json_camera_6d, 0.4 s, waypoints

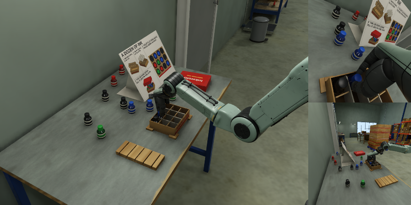R 30 43 1315, 0 82 57, -28 -55 79, 10, tips 19 34 148, 21 74 150, 8 54 76, -14 51 67. Base. Camera 842, -1 -83 -56
{"arm": {"position": [0.030, 0.043, 1.315], "rotation": [-0.961, 0.158, -0.228, -0.278, -0.546, 0.790], "gripper": 0.010, "thumb": [0.019, 0.034, 0.148], "index": [0.021, 0.074, 0.150], "middle": [0.008, 0.054, 0.076], "ring": [-0.014, 0.051, 0.067]}, "base": [0.000, 0.000, 0.000]}

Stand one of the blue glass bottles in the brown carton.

{"arm": {"position": [0.031, 0.044, 1.315], "rotation": [-0.961, 0.158, -0.228, -0.278, -0.546, 0.791], "gripper": 0.016, "thumb": [0.019, 0.028, 0.148], "index": [0.020, 0.080, 0.150], "middle": [0.008, 0.054, 0.077], "ring": [-0.014, 0.051, 0.068]}, "base": [0.000, 0.000, 0.000]}
